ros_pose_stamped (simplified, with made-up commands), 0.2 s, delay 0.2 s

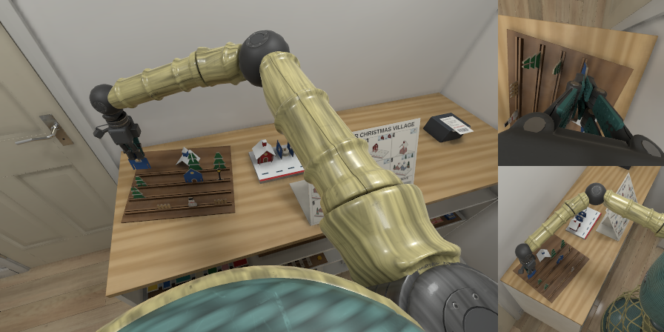R 834 113 130, 0 0 -100, 95 -30 0, 2. Base. Head -24 49. Camera 122 -32 741, 61 -26 -75, -40 -92 0
pose: {position: {x: 0.8342, y: 0.1126, z: 0.1302}, orientation: {x: -0.808, y: -0.590, z: 0.000, w: 0.001}}
gripper: {position: 0.0024}
base: {forward: 0.0000, left: 0.0000, turn_left: 0.000}
head: {pan: -0.411, tilt: 0.847}

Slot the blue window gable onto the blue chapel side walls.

pose: {position: {x: 0.8321, y: 0.0985, z: 0.1387}, orientation: {x: -0.804, y: -0.595, z: 0.000, w: 0.001}}
gripper: {position: 0.0000}
base: {forward: -0.0001, left: 0.0000, turn_left: 0.000}
